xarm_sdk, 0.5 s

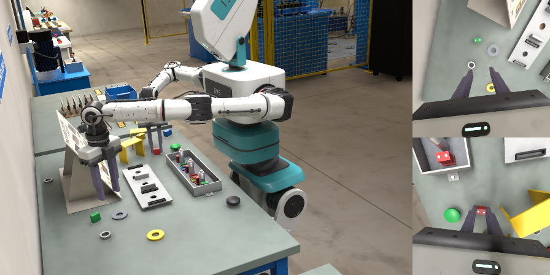R 300 -336 873, 0 0 -100, 93 -37 0, 27. L 632 147 988, -1 0 -100, -89 -45 1, 50. Base. Camera 851 1341 1606, -40 -84 -37, -89 46 -8
right.set_servo_cartesian([299.9, -336.0, 873.4, -179.8, 0.1, 68.6])
right.set_gripper_position(179)
left.set_servo_cartesian([631.9, 147.1, 988.2, 179.5, 0.0, -63.1])
left.set_gripper_position(332)
base.move(0.0, 0.0, 0.0)

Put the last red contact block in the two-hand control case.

right.set_servo_cartesian([299.7, -335.8, 899.7, -180.0, 0.1, 68.6])
right.set_gripper_position(106)
left.set_servo_cartesian([632.5, 146.2, 988.1, 180.2, 0.1, -62.9])
base.move(-0.1, 0.0, 0.0)
